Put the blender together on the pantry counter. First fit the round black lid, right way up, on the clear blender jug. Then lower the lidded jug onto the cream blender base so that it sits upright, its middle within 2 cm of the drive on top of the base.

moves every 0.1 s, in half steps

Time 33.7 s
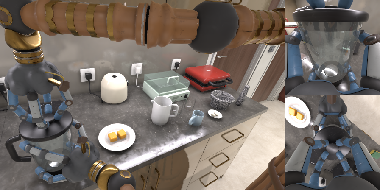C532 R433587347500600500405500469044t500469678i531498678m501532678r467498678e539512346 L433620348411500546532429563170t500599680i608496678m503409680r419501679e536578228

R505494502t503523488 Li473515506m487541498r539489495
R505494502t503523488
R505494502t503523488 Lr540488495
Rt503523488 Li474516505m486541498
Rt503524488 Lr539487495
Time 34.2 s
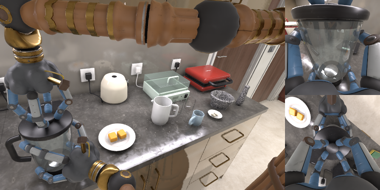C532 R433586347500600500405500469044t500469678i531498678m500532678r467498678e539511346 L433620348411501546532429563170t500598680i608496677m503409680r419500679e536578228

Rt503524488 Lm485541498r538487495
Rt503524487
Rt503524487 Li475517505m484541498r538486495
R504494503t503524487
R504492503t503524487
R504488503t503524487 Li476518505m482541498r537485495
R503486501t503524487
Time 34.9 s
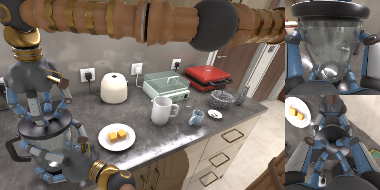C532 R433585347500600500405500469044t500469678i531498678m500532678r467498678e539511346 L433620348411501546532429563170t500598680i608496677m503409680r419500679e536578228

R503486501t503524487m501474487
R504490503t503524487 Li477519505m481541498r537484495
R505492504t503524487i467496481
Rt503524487
R505498502t503524487 Li478519504m480541497r537483495
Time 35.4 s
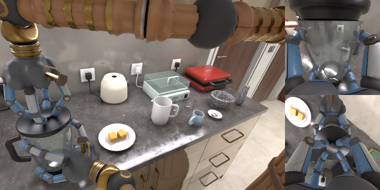C532 R432583347500600500405500469044t500469678i531498678m501532678r467498678e538510347 L433620348411501546532429563170t500598680i608496677m503409680r419500679e536578228

Rt503524487
Rt503524487
R506502503t503524487 Li479520504r537482494
R506506503502500499500t503524487
R507508501t503524487
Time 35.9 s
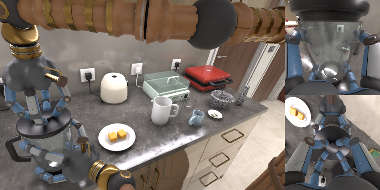C532 R433584347500600500405500469044t500469678i531498678m501532678r467498678e538510348 L433620348411501546532429563170t500598680i608497677m503409680r419500679e536578228

R507506501t503524487
R507506501t503524487
R506506503t503524487
R506508503t503524487
R505506502t503524487i467495481
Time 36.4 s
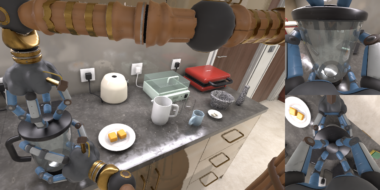C532 R433587347500600501405500469044t500469678i531498678m501532678r467498678e538512348 L433620348411501546532429563170t500598680i608497677m503409680r419500679e536579228

R505506502t503524487
R505510502t503524487
R506512503t503524487i468496482r527496486
R506516503500500500500t503524487
R505520502t503524487
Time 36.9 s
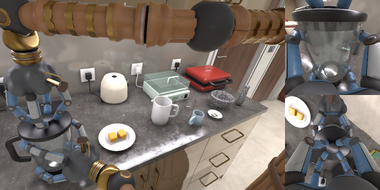C532 R433587347500600501405500469044t500469678i531498677m501532678r467498678e538512348 L433620348411501546532429563170t500598680i608496677m503409680r419499679e536578228

R505522502t500523488i468502482m499467482r533502482
R505524502
R505526502
hold
hold
R505520502
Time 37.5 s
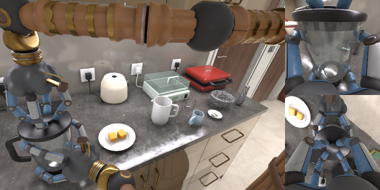C532 R433587347500600501405500469043t500469678i531499677m501532678r468499678e538512349 L433620348411501546532429563170t500598680i608496677m503409680r419499679e535579228

R506516503
R505510502
R505506502 L501498502
R506502503
R505500502
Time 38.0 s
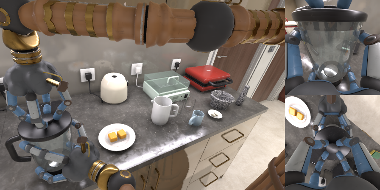C532 R433587347500600501405500469044t500469678i531499677m501533678r468499678e538512348 L433620348411501546532429563170t500598680i609497677m503409680r419499679e536579228

R505496502
R508494503
R508494503
hold
hold
hold
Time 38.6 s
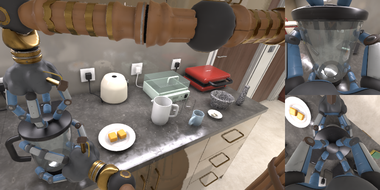C532 R433587347500600501405500469044t500470678i531499678m501533678r468499678e538512348 L433620348411501546532429563170t500598680i609497677m503409680r419499679e536579228

R505494502
R505492502
hold
R505494502
hold
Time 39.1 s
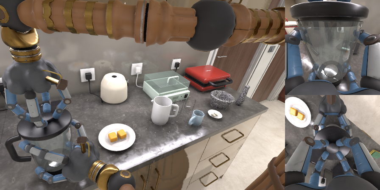C532 R433585347500600501405500469044t500470678i531499678m501533678r468499678e538511348 L433620348411501546532429563170t500598680i609497677m503409680r419499679e536578228

hold
R506498503
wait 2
R505492502
R506488503
R505484504
R504484503
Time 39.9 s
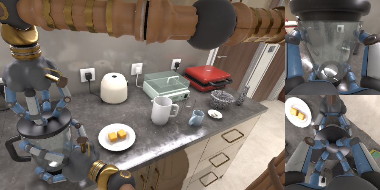C532 R433584347500600501405500469044t500470678i531499678m501533678r468499678e538510348 L433620348411501546532429563170t500598680i609497677m503409680r419499679e536578228

R505488502
R506494503
R506500503
R506504503
R507508501
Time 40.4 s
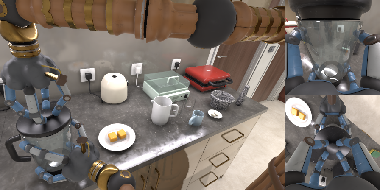C532 R433583347500600501405500469044t500470678i531499678m501533678r468499678e538510348 L433620348411501546532429563170t500598680i609497677m503409680r419499679e536578228

R505510502
R505510502
R505510502
R505508502
R506508503
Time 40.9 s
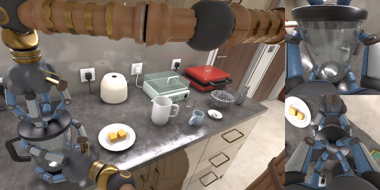C532 R433587347500600501405500469044t500470678i531499678m501533678r468499678e538512348 L433620348411501546532429563170t500598680i609497677m503409680r419499679e536578228

R506508503
R505510502
R505516502
R505520502
R505524502
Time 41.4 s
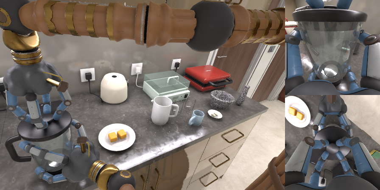C532 R433587347500600501405500469043t500470678i531499677m501533678r468499678e538512349 L433620348411501546532429563170t500598680i608496677m503409680r419499679e536578228

R506526503
R506528503
hold
R505530502
hold
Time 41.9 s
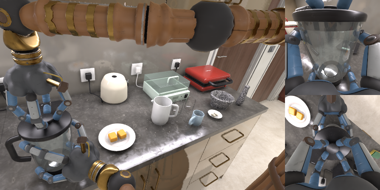C532 R433587347500600501405500469043t500470678i531499677m501532678r468499678e537512349 L433620348411501546532429563170t500598680i609496677m503409680r419499679e535579229

hold
R506524503
R506520503
R507516501
R508510503
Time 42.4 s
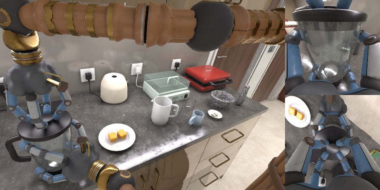C532 R433587347500600501405500469043t500470678i531499677m501533678r468499678e538512349 L433620348411501546532429563170t500598680i609497677m503409680r419499679e535579228

R508506503
R507504501
R507500501
R507498501
R508496503
R506494503
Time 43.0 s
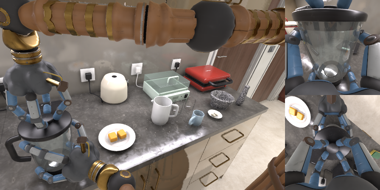C532 R433587347500600501405500469044t500470678i531499678m501533678r468499678e538512348 L433620348411501546532429563170t500598680i609497677m503409680r419499679e536579228

R505494502
R505494502
hold
R506496503
hold
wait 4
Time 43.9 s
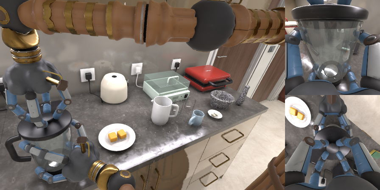C532 R433586347500600501405500469044t500470678i531499678m501533678r468499678e538511348 L433620348411501546532429563170t500598680i609497677m503409680r419499679e536578228

R505492502
R505486502
R505482502
R505482502
R505486502
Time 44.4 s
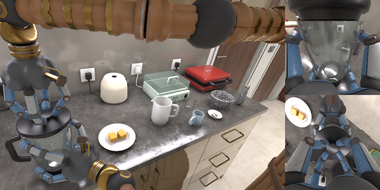C532 R433583347500600501405500469044t500470678i531499678m501533678r468499678e538510348 L433620348411501546532429563170t500598680i609497677m503409680r419499679e536578228

R506492503
R506500503
R505506502
R505510502
R506512503
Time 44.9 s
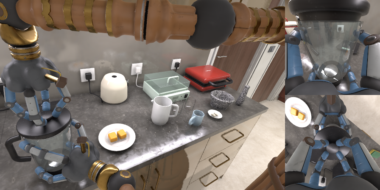C532 R433585347500600501405501469044t500470678i531499678m501533678r468499678e538510348 L433620348411501546532429563170t500598680i609497677m503409680r419499679e536578228

R506512503
R505510502
R505508502
R508508503
R508510503
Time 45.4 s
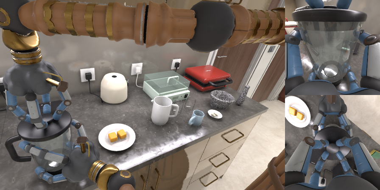C532 R433587347500600501405500469044t500470678i531499677m500533678r468499678e538512348 L433620348411500546532429563170t500598680i609497677m503409680r419499679e536578228

R506514503
R506518503
R506522503
R505524502
R505526502
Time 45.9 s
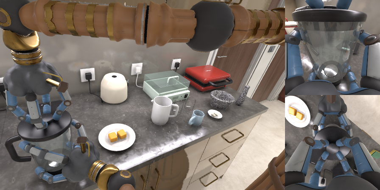C532 R432587347500600501405500469043t500470678i531499677m501533678r468499678e538512349 L433620348411501546532429563170t500598680i609496677m503409680r419499679e535578228

hold
R506524503 Li480519504r537483495
R506520503
R508514503
R508508503
R505504502
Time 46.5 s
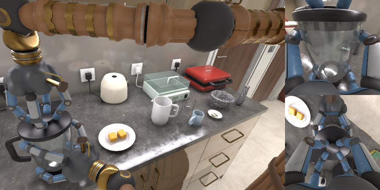C532 R433587347500600501405500469044t500470678i531499677m501533678r468499678e538512349 L433620348411501546532429563170t500598680i609497677m503409680r419500679e535579228

R505500502
R508498503
hold
hold
hold
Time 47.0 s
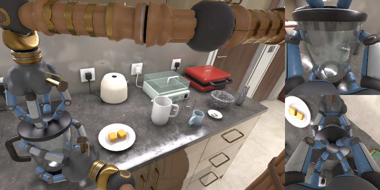C532 R433587347500600501405500469044t500470678i531499678m500533678r468499678e538512348 L433620348411501546532429563170t500598680i609497677m503409680r419500679e536579228

Rt500512494i483500492m500482492r518500492
Rt500500499i499500500m500499500r501500500
Rt500499500i501500500m500501500r499500500
Rt500499500i501500500m500501500r499500500
Rt500499500i501500500m500501500r499500500
Rt500498500i502500500m500502500r498500500
Rt500492500i508500500m500507500r493500500
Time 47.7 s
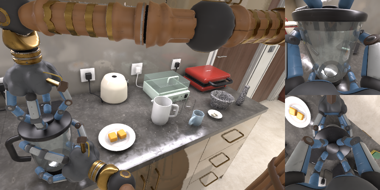C532 R433587347500600501405500469051t500466678i534499678m501536679r464499679e538512348 L433620348411501546532429563170t500598680i609497677m503409680r419500679e536578228

Ri508501500m500507500r493501500
Rm499504500r496501500
hold
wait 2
R505496502t500493500i506500500m500506500r494500500
R505494502t500487500i512500500m500512500r488500500
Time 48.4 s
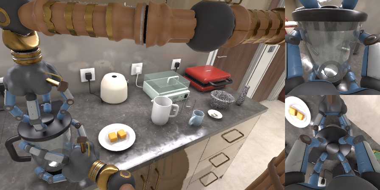C532 R433587347500600501405500469066t500457678i543500678m500543679r457500679e538512348 L433620348411501546532429563170t500598680i609497677m503409680r419500679e536578228

R506492503t500484500i516500500m500516500r483500500
R506488503t500488500i513500500m500513500
R505484502
R507480501
R508478503
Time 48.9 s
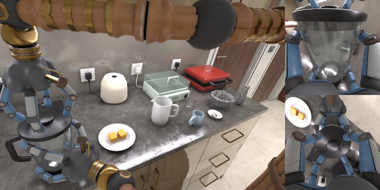C532 R433584347500600501405500469100t500440678i559500678m500559679r441500679e538510347 L433620348411501546532429563170t500598680i609497677m503409680r419500679e536578228

R511476503
R512474505
R514474504
R515472503
R518470504
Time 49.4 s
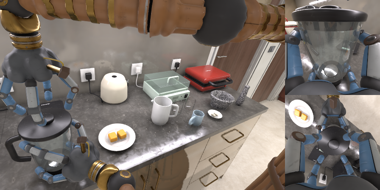C532 R434578348500600501405500469100t500440678i560500678m500560679r441500679e540506343 L433620348411501546532429563170t500598680i609497677m503409680r419500679e536578228

R522468507
R526468507
R530466509
R533466512e514492479
R538466516e513496477
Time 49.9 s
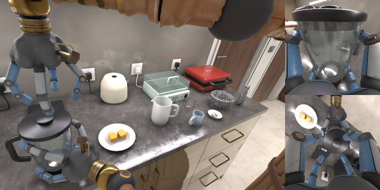C532 R441569350500600500405500469100t500440678i560500678m500560679r441500679e546502334 L433620348411501546532429563170t500598680i609497677m503409680r419500679e536579228

R542466516
R548466518
R554468521
R560468525
R564468527
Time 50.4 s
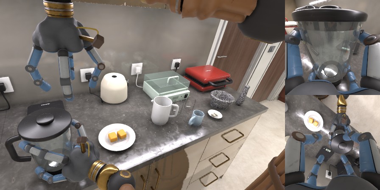C532 R454560355499600500405499469100t500440678i560500678m500560679r441500679e555498322 L433620348411501546532429563170t500598680i609497677m503409680r419500679e536578229

R569468532
R574468533
R579470535
R583472538
R588472542
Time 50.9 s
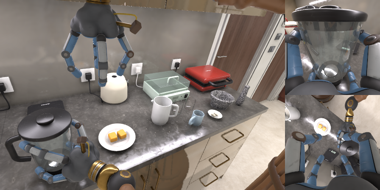C532 R472552363499600500405499469100t500440678i560500678m500560679r441500679e565494312 L433620348411501546532429563170t500598680i609497677m503409680r419500679e536578229

R590474543501500497500
R592474546
R596476549
R597478551
R595478552
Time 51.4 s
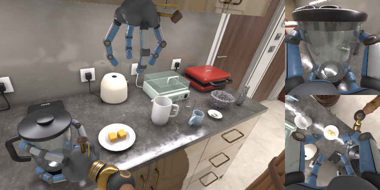C532 R499545376499600500405499468100t500440678i560500678m500560679r441500679e575490305 L433620348411501546532429563170t500598680i609497677m503409680r419500679e536578229

R595478552
R595480552
R591484554
R588484555
R585484555
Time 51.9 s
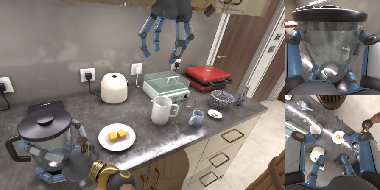C532 R524540391499600500405499468100t500440678i560500678m500560679r441500679e579485303 L433620348411501546532429563170t500598680i609497677m503409680r419500679e536578229

R582484552e491496509
R576486550e485498515
R568486548e482490518
R563486546
R561488543
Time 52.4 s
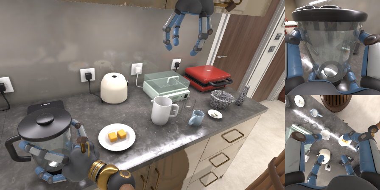C532 R542537402499600500405499468100t500440678i560500678m500560679r441500679e577481306 L433620348411501546532429563170t500598680i609497677m503409680r419500679e535579228

R554490539
R546490537
R539492531
R535494527e477506517
R530494523e476514515
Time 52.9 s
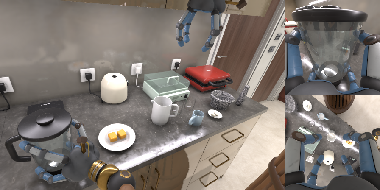C532 R555535412499600500405500469100t500440678i560500678m500560679r441500679e572477311 L433620348411501546532429563170t500598680i609497677m503409680r419500679e535579228

R523496517
R518498513
R512498510
R507498505
hold
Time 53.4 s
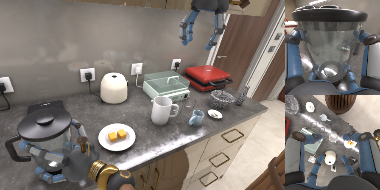C532 R559534415500600500405500469100t500440678i560500678m500560679r441500679e570477313 L433620348411501546532429563170t500598680i609497677m503409680r419500679e535579228

hold
hold
R504500503498500501500
L502496504
L502492504
R503498501 L503486501
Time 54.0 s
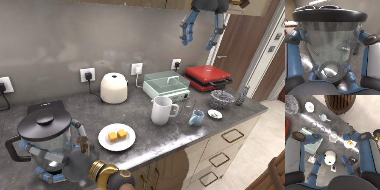C532 R558534415500600500405500469100t500440678i560500678m500560679r441500679e570476313 L433619348411501546532429563170t500598680i608496677m503409680r419499679e535578228

L503478501
L503472501499500503500
L504470503
L503468501
L503470501
